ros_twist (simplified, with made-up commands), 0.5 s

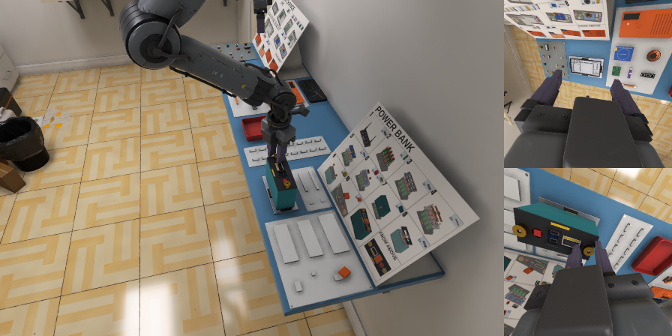R 77 -213 945, 0 0 -100, -24 97 0, 28. L 324 329 1114, 20 30 -93, -41 -84 -35, 94. Base. Camera -316 -783 1622, 32 60 -73, 88 -48 0

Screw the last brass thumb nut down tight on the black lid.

right_twist: {linear: {x: 0.002, y: 0.001, z: -0.001}, angular: {x: 0.00, y: 0.00, z: 1.24}}
right_gripper: {position: 0.028}
left_twist: {linear: {x: 0.000, y: 0.000, z: 0.000}, angular: {x: 0.00, y: 0.00, z: 0.00}}
left_gripper: {position: 0.094}
cmd_vel: {linear: {x: 0.000, y: 0.000}, angular: {z: 0.000}}
